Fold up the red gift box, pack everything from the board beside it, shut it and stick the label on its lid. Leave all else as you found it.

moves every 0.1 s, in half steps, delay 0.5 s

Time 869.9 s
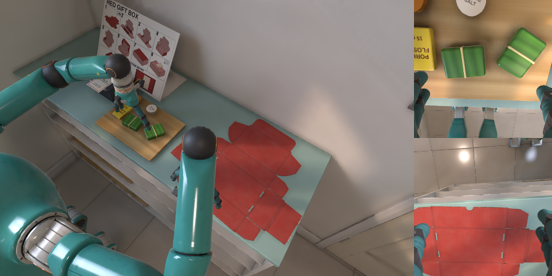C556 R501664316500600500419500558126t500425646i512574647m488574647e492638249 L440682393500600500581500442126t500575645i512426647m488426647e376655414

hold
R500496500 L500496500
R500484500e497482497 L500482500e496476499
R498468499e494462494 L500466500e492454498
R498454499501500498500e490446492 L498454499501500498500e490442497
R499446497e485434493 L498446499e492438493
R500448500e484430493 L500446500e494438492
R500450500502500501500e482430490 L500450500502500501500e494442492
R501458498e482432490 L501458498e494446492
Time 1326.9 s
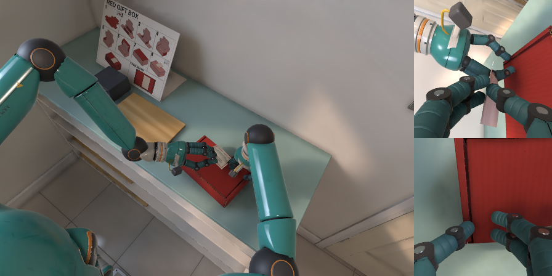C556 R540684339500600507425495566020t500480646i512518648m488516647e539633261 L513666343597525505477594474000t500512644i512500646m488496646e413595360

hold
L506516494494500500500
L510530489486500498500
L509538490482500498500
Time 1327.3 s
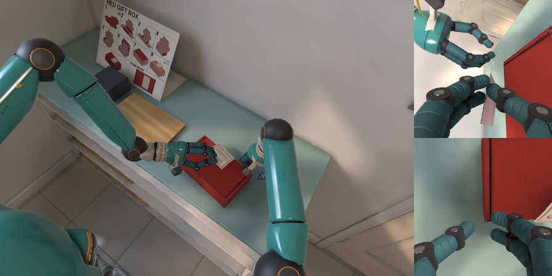C556 R547674336500600507425495566019t500481646i512518647m488516647e540628259 L513666342597525505477594474000t500512644i512500646m488496646e413595360

R497502503 L504534495481500500500i500506497
R484500511500502500500 L496536492482502505500
R473500518500504500500 L492536493485502506500
R480500515 L490536492489502507500e503518503
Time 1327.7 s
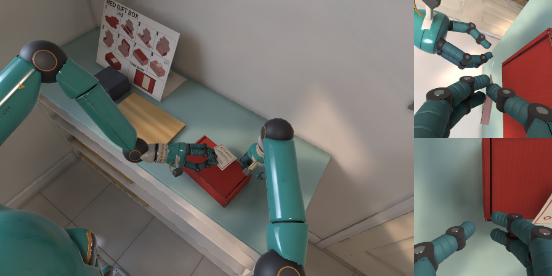C556 R547674336500600507425495566018t500482645i512518647m488516647e540628259 L514669341597525504477593471000t500512644i512500646m488496646e413596360

R494500506 L490534492492500506500
R500500500 L496520494
hold
hold
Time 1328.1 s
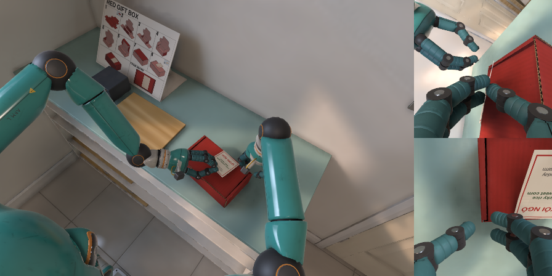C556 R545674338500600507426495567018t500482645i512518647m488516647e540628260 L514676340596527500476588459000t500512644i512500646m488496646e414605364

hold
R469514530 L501502498500496500500
R440526556 L501502498500492500500
R429534563m500501500e466510558
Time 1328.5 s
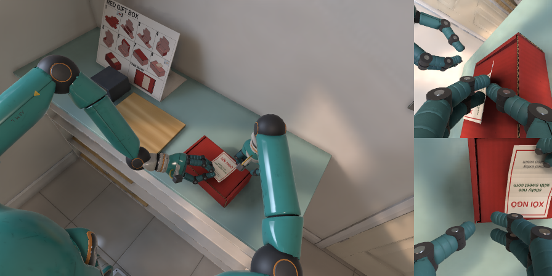C556 R543674339500600507426495568018t500482645i512518647m488516647e539628262 L513682338596529499473585455000t500512644i512500646m488496646e414609364

R441534552
R465538531
R488540511
R499534502
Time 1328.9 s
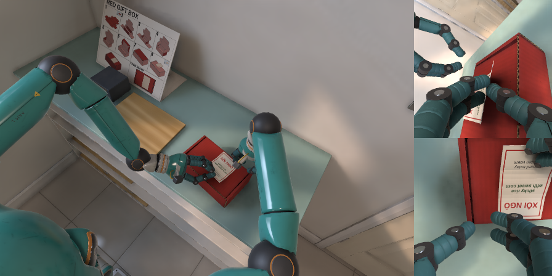C556 R539676343500600507426495568018t500482645i512517647m488516647e538628264 L513682338596529501474585455000t500512644i512500646m488496646e415609364

R501524498
R499522497t500499501 L500500500t500496499i500505498m500501500
hold
hold
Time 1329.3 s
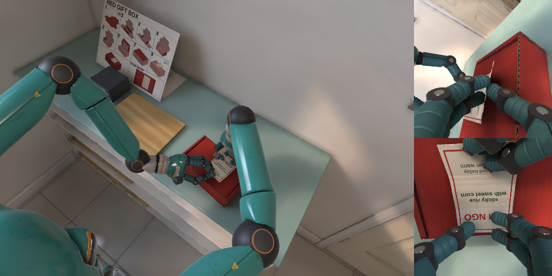C556 R528684353500600507427496568019t500482645i512517647m488517647e532631274 L513682338596529502475585454000t500512644i512500646m488496646e416608363

Rt500498502i500499500 Lt500495498m500503499
hold
hold
Rt500497503 Lt500494498i500506497
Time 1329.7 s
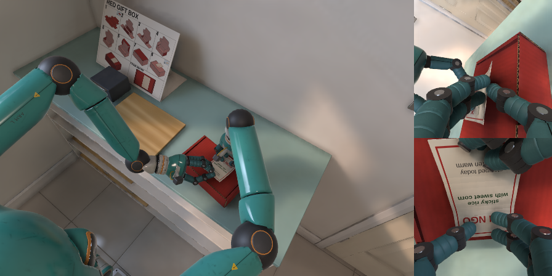C556 R529686353501600508427495568017t500483644i512517647m488517647e531633274 L513682338596529503475585454000t500512644i512500646m488496646e416609363

hold
Rt500496503
hold
Rt500495503
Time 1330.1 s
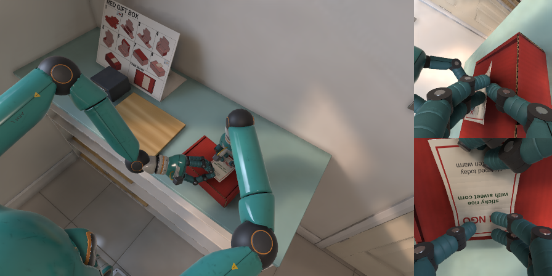C556 R529686353501600507427496568017t500483644i512517647m488517647e531633274 L513682338596529502475585454000t500512645i512500646m488496646e416609363

hold
Rt500494503
L503500503
Rt500494502
hold
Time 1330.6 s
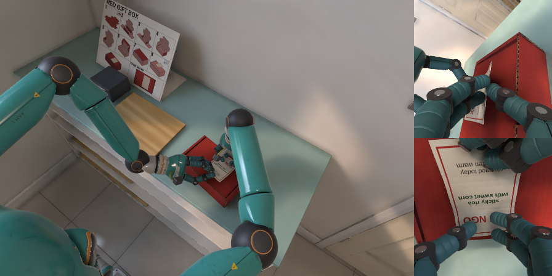C556 R529685353501600507427496568016t500484645i512517647m488517647e531633274 L513682338596529502475585454000t500512645i512500646m488496646e416609363

Rt500494502
Rt500494502
L501498503t500497499i500503499m500502500
Rt500493503 L502494501t500499500i500501500m500500501
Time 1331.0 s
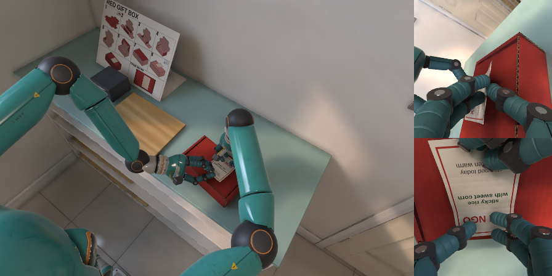C556 R529685353501600507427496568017t500483645i512517647m488517647e531633274 L513682338596529502475585454000t500512645i512500646m488496646e416609363

L502492501t500501500i500498500m500498500
L502492501t500503500i500497500m500497500
Lt500504499i500496499m500496499
L501498498t500508500i500489500m500490500
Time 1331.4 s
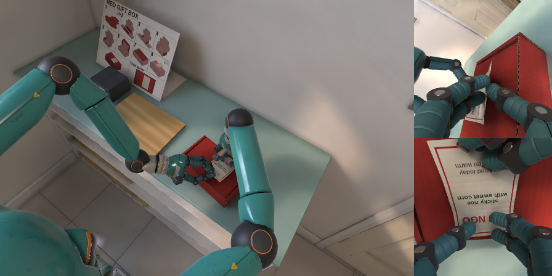C556 R528685353501600507426496568017t500483645i512517647m488517647e531633274 L513682338596529502475585454000t500512645i512500646m488496646e416608363

Lt500508500i500487501
Rt500493503 Lt500506500i500489501m500493500
Ri500501500 L501500498499500502500t500504500
Lm500498500
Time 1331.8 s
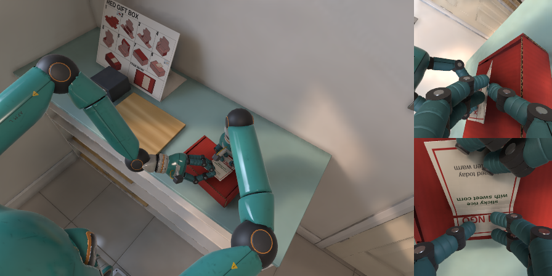C556 R528685353501600507426496568018t500482645i512517647m488517647e531633274 L513681339596529503475585454000t500513645i512499646m488495647e415607363

hold
hold
Lt500499499
L501502498
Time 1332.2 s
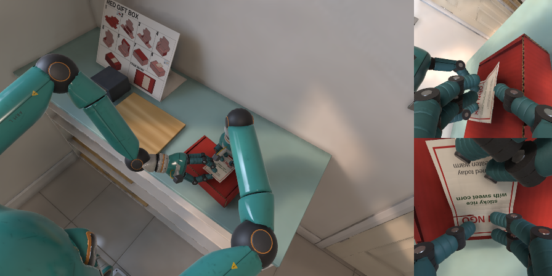C556 R528685353501600507426496568018t500482645i512516646m488517647e531633274 L513680339596529503475585454019t500523646i512487646m488486646e415607363

Rt500493503 L499502497
L496502494t500499500
L494502494t500498500
Ri500501501 L492502491
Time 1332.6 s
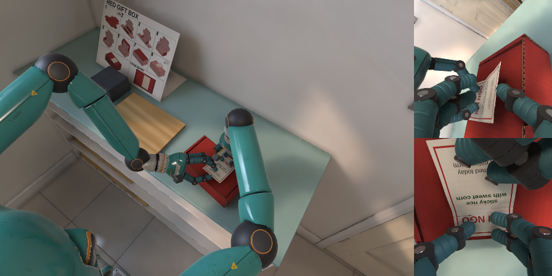C556 R528685353501600507426496568018t500482645i512517646m488517647e531633274 L513680339595530503475585454022t500524646i512484647m488484646e415606363

hold
Lt500498499
Rt500492503 Lt500498499
hold
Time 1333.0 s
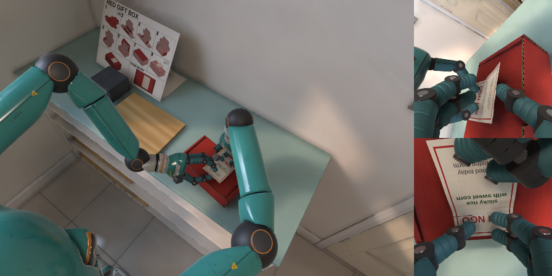C556 R528685353501600507426496568018t500482645i512517646m488517647e531633274 L513680338595530503475585454022t500524645i512484647m488484646e415606363

Ri500502500 Lt500498500
L501502503494500504500t500497500
L503504503488500511500t500496500
L505504504486500512500t500497500
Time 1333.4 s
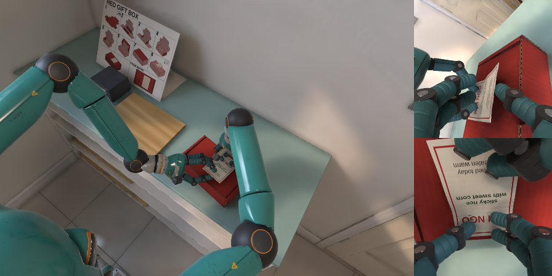C556 R528685353501600507426496568018t500482646i512517647m488517647e531633274 L512680338595530503475585454021t500523646i512484647m488484646e415606363

Rt500493502i500499500 L505506504486500512500
L503506503487500515500
L503504503487500513500
L502504501491500508500
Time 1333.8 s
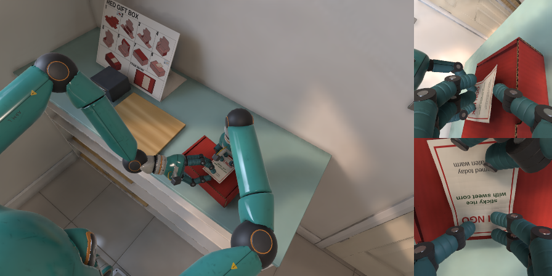C556 R528685353501600507426496568019t500482646i512517647m488517647e531633274 L511680337595531502474584453018t500520645i512484647m488484646e415606363

L499504497
Ri500499500
hold
Rt500494503
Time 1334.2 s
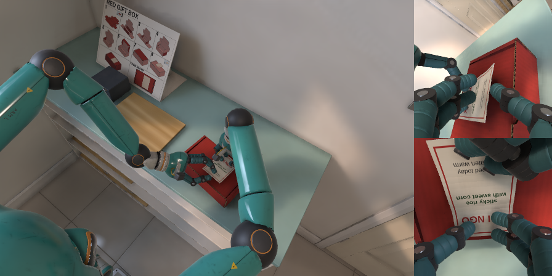C556 R528685353501600507426496568019t500482645i512518647m488517647e531633274 L512681337592540499466576444015t500517645i512484647m488484646e414603363

Rt500495503
hold
Rt500495502i500499500
Ri500499500
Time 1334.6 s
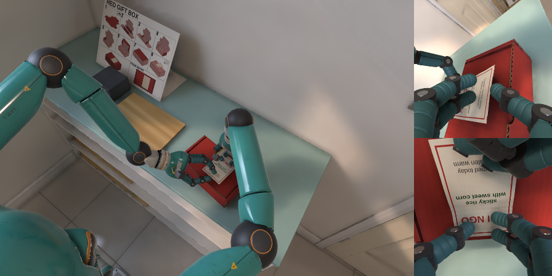C556 R528685353501600507426496568019t500481645i512517647m488517647e531633274 L512682337590543497463573442015t500517645i512484647m488484646e413603363

L502504501
hold
hold
hold
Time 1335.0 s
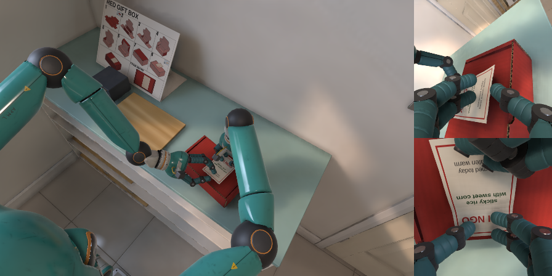C556 R528685353501600507426496568018t500482645i512517647m488517647e531633274 L512681337590543497464573442015t500517645i512484647m488484646e413603363

L498500499500502500500
L495500496500504500500
L496500494503504499500
Rt500495502 L496500494503504499500
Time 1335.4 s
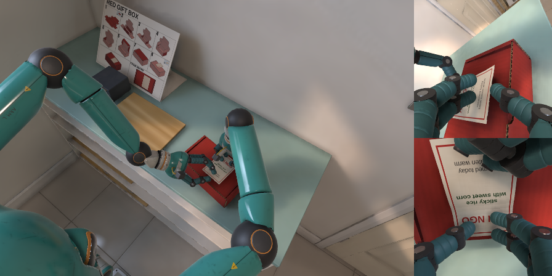C556 R528685353501600507426496568018t500482645i512517647m488517647e531633274 L512682337590543497464573442015t500517645i512484647m488484646e413603363

L497500495
hold
Rt500496502
hold
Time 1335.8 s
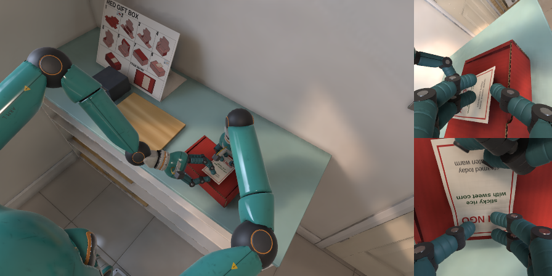C556 R528685353501600507426496568018t500482645i512517647m488517647e531633274 L511681336590543496463573442015t500517645i512484647m488484646e413603363

L494500504
R501518496 L458488512
R502510494 L422476521501500498500
R500498494 L410472538504504495500
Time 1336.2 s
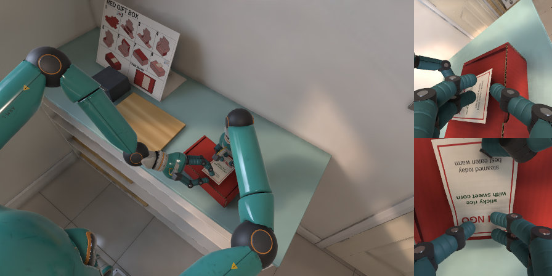C556 R528685353501600507426496568018t500482645i512517647m488517647e531633274 L510681335590542495462574444015t500517645i512484647m488484646e412603364

R498488493 L412476551507508492500
R490482486i500501500 L417482559513512487500
R480484477t500502499i500501500 L421488561517518480500e369542533
R475496473t500503499 L433492556517518480500e374556524
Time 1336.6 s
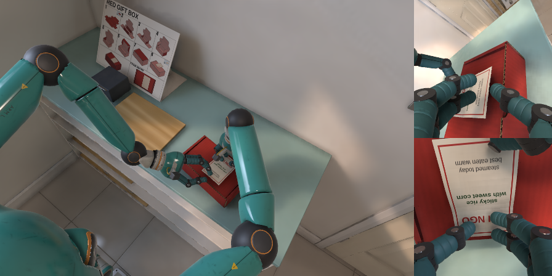C556 R528685353501600507426495568018t500482645i512517647m488517647e531633274 L508681335590542495462574444015t500517645i512484647m488484646e409601365

R478506476t500503499 L444494549516516482500e382568514
R481510481t500502499 L451494547516514484500e396562504
R491512489 L452494550516512484500e426538495
R497518495 L455496546513514485500
